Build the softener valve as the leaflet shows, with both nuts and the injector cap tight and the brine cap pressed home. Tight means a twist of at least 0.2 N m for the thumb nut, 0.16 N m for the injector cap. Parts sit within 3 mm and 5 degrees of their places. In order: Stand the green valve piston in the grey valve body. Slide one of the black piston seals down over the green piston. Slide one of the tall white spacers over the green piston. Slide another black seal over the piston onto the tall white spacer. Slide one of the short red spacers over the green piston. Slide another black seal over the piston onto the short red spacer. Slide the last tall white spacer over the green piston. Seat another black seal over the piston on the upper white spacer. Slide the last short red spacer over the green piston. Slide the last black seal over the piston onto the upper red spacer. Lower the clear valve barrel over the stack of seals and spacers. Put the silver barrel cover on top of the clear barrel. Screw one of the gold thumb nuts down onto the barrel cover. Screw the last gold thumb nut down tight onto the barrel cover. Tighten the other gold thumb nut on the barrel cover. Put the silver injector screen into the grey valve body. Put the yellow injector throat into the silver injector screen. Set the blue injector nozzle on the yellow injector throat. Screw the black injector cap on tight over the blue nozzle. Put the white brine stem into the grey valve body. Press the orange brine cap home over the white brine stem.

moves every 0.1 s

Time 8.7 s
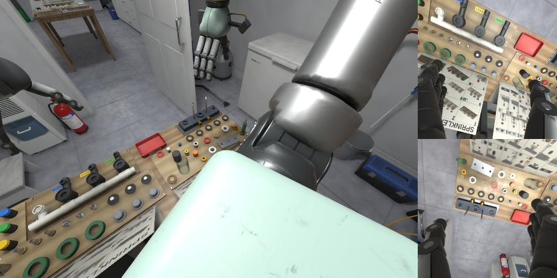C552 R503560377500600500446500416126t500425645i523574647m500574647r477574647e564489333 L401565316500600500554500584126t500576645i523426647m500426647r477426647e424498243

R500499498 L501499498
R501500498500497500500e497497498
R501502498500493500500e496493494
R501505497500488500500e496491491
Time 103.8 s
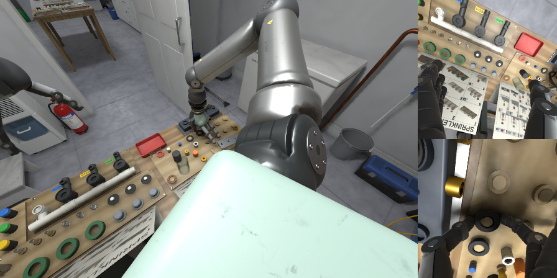C552 R486652383500600500584500446036t500472645i523602629m500526646r477602629e540529369 L401565316500600500554500584126t500576645i523426647m500426647r477426647e424498243

Rt500506499i500496504m500491498r500495504
Rt500508498i500494505m500488496r500494505
Ri500494505r500494505
Rt500509498i500492506m500488497r500494505
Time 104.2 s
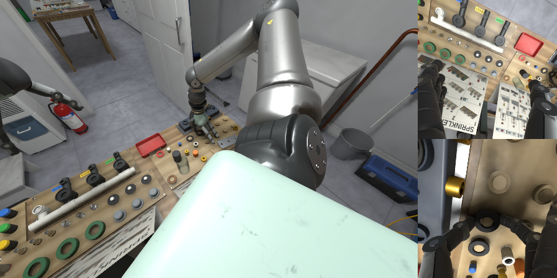C552 R486652383500600500584500446034t500473645i523595636m500525646r477597634e540529368 L401565316500600500554500584126t500576645i523426647m500426647r477426647e424498243

Ri500494504r500494505
Rr500493505
Ri500499501r500493504
Rr500494504
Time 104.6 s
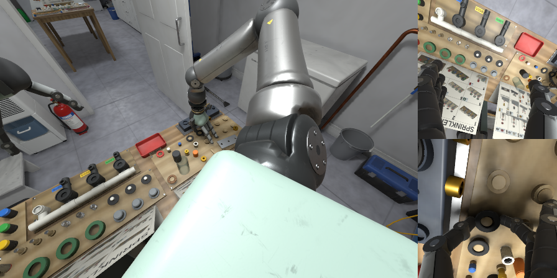C552 R486652383500600500584500446034t500473645i523589640m500525646r477588640e540529369 L401565316500600500554500584126t500576645i523426647m500426647r477426647e424498243

R500498499r500494504
R500496498r500493504
R501493498r500496502
R501490499
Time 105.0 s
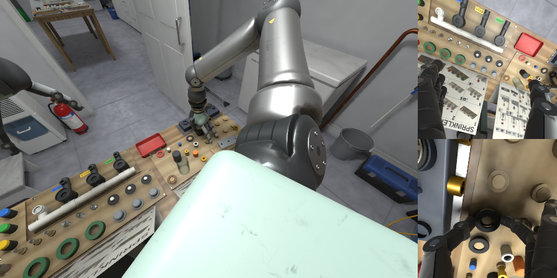C552 R486650383500600500584500446034t500473645i523589640m500525646r477582643e541528368 L401565316500600500554500584126t500576645i523426647m500426647r477426647e424498243

R500489499r500499500
R500489499r500498501
R500491498
R500493499r500497501
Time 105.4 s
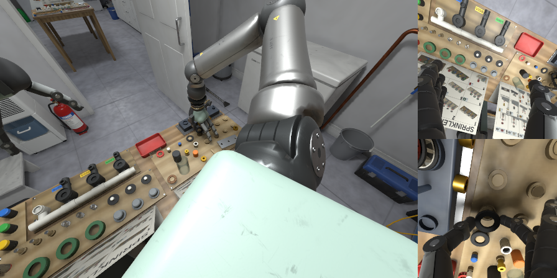C552 R486646383500600500584500446034t500473645i523589640m500525646r477581644e542526367 L401565316500600500554500584126t500576645i523426647m500426647r477426647e424498243

hold
hold
hold
R502489501
R503479503
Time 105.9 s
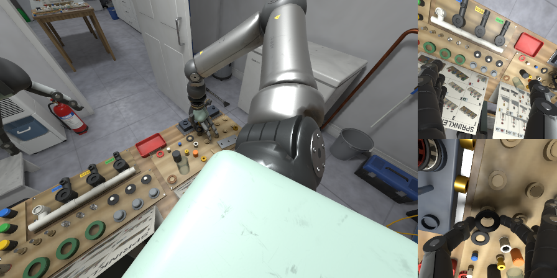C552 R486644384500600500584500446034t500474645i523589640m500525646r477579645e543525367 L401565316500600500554500584126t500576645i523426647m500426647r477426647e424498243

R503471505e510493495
R504466507
R505463509
R505462509
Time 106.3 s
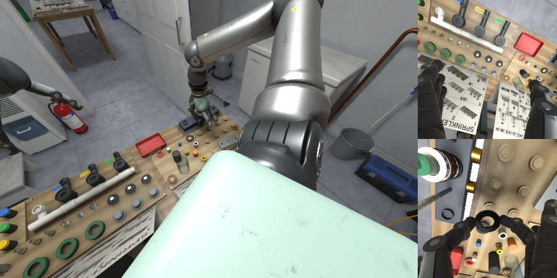C552 R487632387500600500584500446034t500474645i523589640m500525646r477579645e549521364 L401565316500600500554500584126t500576645i523426647m500426647r477426647e424498243

R504465511
R502469516
R499479524
R496489531
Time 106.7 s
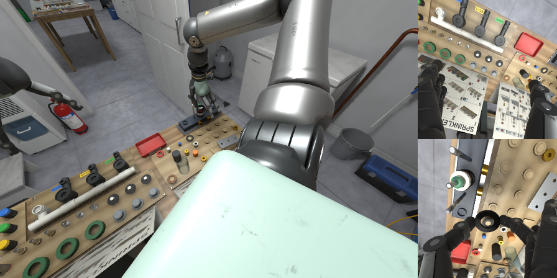C552 R488617395500600500584500446034t500474645i523589640m500525646r477579645e549515362 L401565316500600500554500584126t500576645i523426647m500426647r477426647e424498243

R494494535
R494498534
R495509525
R498519515
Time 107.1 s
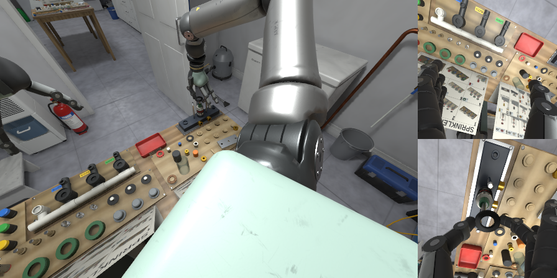C552 R485618409500600500584500446034t500474645i523589640m500525646r477579645e538515364 L401565316500600500554500584126t500576645i523426647m500426647r477426647e425498243

R500520506
R501516501
R501508498t500507498m500492498r500499501
Rt500504500m500497500
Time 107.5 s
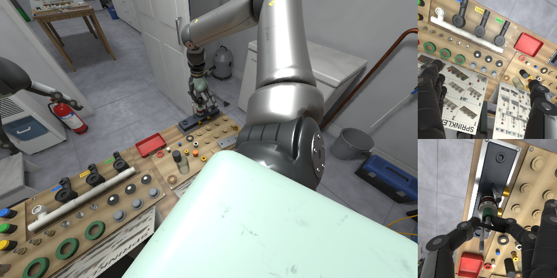C552 R485625411500600500584500446015t500481643i523589640m500514643r477579645e536518365 L401565316500600500554500584126t500576645i523426647m500426647r477426647e424498243

Rt500495502i500510492m500509504r500518489
Rm500511504
Rt500493502m500512503r500517489
Rt500497501i500507494m500504501r500512491
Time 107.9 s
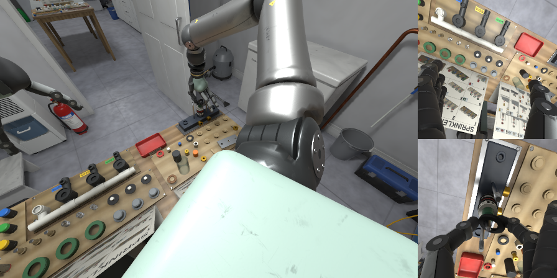C552 R485625411500600500584500446027t500477645i523594636m500523647r477594636e536518365 L401565316500600500554500584126t500576645i523426647m500426647r477426647e424498243

R501499499
Rm500498499r500506495
Ri500505496
hold
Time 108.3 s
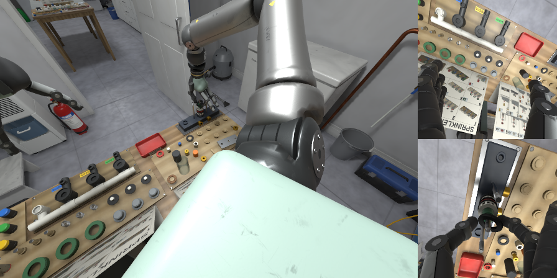C552 R485625411500600500584500446029t500476645i523596635m500523646r477602629e536518365 L401565316500600500554500584126t500576645i523426647m500426647r477426647e424498243

Ri500504497
Ri500504496
Rt500497500i500504496m500503500
Rt500494500m500506500
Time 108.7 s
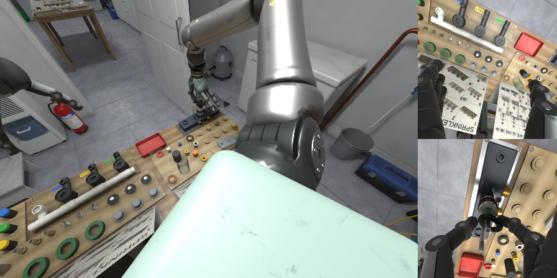C552 R485625411500600500584500446028t500476645i523600632m500522646r477603629e536518365 L401565316500600500554500584126t500576645i523426647m500426647r477426647e424498243

Rt500490500m500510500
Rt500489500i500501499m500511500
Rt500491500m500509500
hold
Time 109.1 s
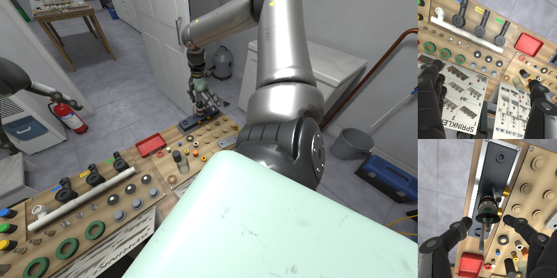C552 R485625411500600500584500446050t500466645i523603629m500533646r477603629e536518365 L401565316500600500554500584126t500576645i523426647m500426647r477426647e424498243

hold
hold
hold
hold
R500499498502500498500
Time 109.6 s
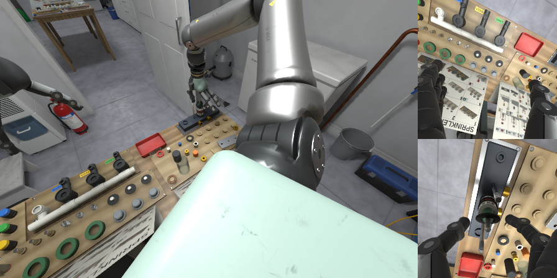C552 R485625412500600500584500446055t500463645i523602629m500536646r477603629e536518365 L401565316500600500554500584126t500576645i523426647m500426647r477426647e424498243

R500499498505500496500
R500499498507500494500
R500499497509500493500
R499500497509500493500
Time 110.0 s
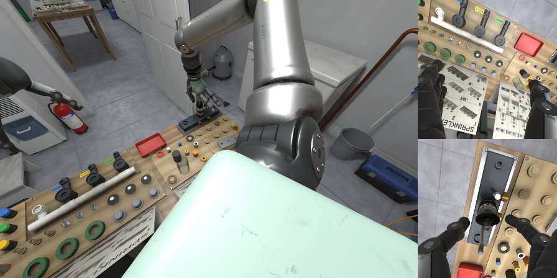C552 R485626411508599510584498446055t500463645i523603629m500536646r477603629e532516365 L401565316500600500554500584126t500576645i523426647m500426647r477426647e424498243

R499500497509500493500
R500501497509500493500
R500501497509500493500
R499501497509500493500
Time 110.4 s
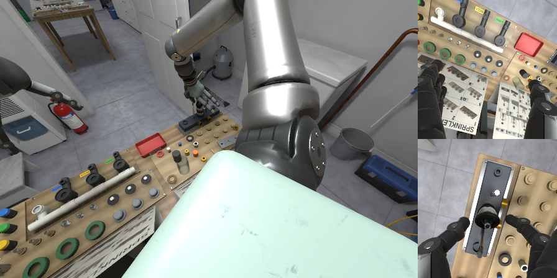C552 R485627411519596523584497446055t500463645i523603629m500536646r477603629e525513364 L401565316500600500554500584126t500576645i523426647m500426647r477426647e424498243

R499501497510500492500
R500501496510500492500
R500500496509500493500e476504499
R499501497509500493500e480509501
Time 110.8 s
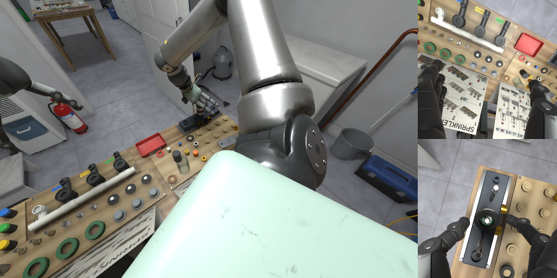C552 R485627411529589536583495445055t500463645i523603629m500536646r477603629e515513363 L401565316500600500554500584126t500576645i523426647m500426647r477426647e425498243

R499501498509500493500e480512502
R500501498507500495500
R500499498505500497500
hold
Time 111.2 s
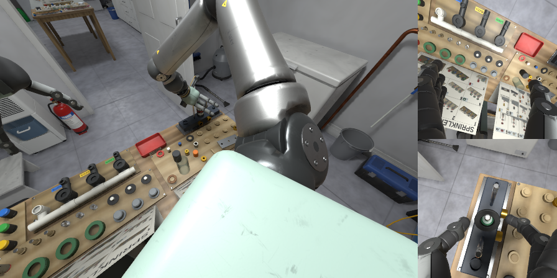C552 R485628410536582545583494445055t500463645i523603629m500536646r477603629e509516363 L401565316500600500554500584126t500576645i523426647m500426647r477426647e425498243

R500499499501500499500
R500499499
hold
Rt500502500m500499500
R501498499t500505500m500495500
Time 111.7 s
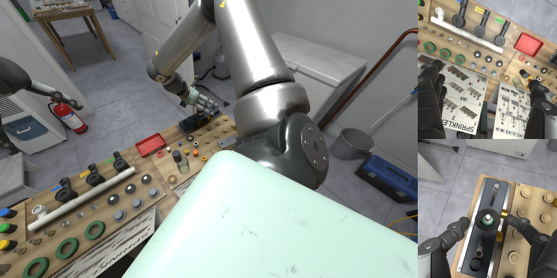C552 R485628410536581546583494444055t500463645i523603629m500536646r477603629e507516363 L401565316500600500554500584126t500576645i523426647m500426647r477426647e425498243

R502497499t500509500m500492500
Rt500511500m500489500
Rt500502500m500498500
R500499499t500505499i500497503m500493499r500497503
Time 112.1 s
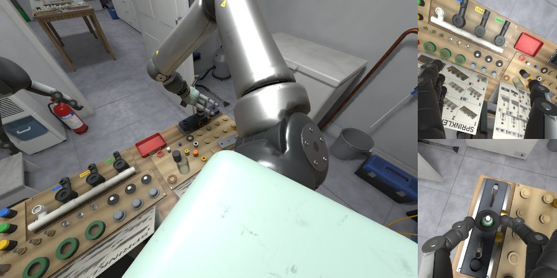C552 R485627411536581546583494444038t500471645i523603629m500527646r477603629e508515363 L401565316500600500554500584126t500576645i523426647m500426647r477426647e425498243

Rt500507498i500494505m500490498r500494505
hold
Rt500507498i500494505r500494505
Ri500494505m500491498r500494505
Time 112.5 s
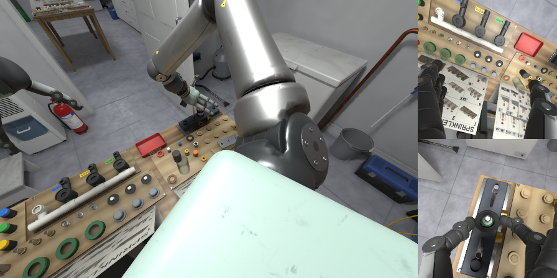C552 R485627411536581546583494444036t500472645i523597634m500526646r477597634e508516363 L401565316500600500554500584126t500576645i523426647m500426647r477426647e425498243

Ri500493505r500493505
Ri500493505r500493505
Ri500493504r500493504
Rt500506499i500493504r500493504
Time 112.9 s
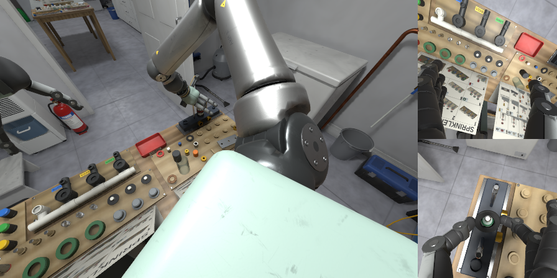C552 R485627411536581546583494444035t500473644i523590639m500526646r477590639e508516363 L401565316500600500554500584126t500576645i523426647m500426647r477426647e425498243

Ri500493504r500493504
Ri500493504r500493504
R500497499498500501500
R500496499496500503500
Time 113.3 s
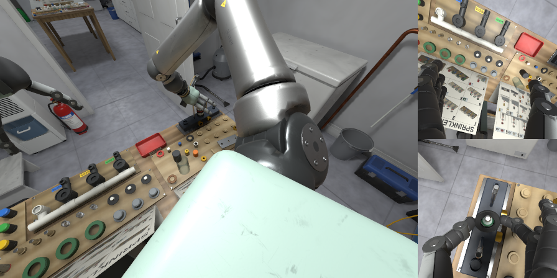C552 R485627411536582545583494445035t500473645i523582644m500526646r477582644e509515363 L401565316500600500554500584126t500576645i523426647m500426647r477426647e425498243

R502495500495500505500
R503496499494500505500
R502496499493500506500
R501496499493500506500
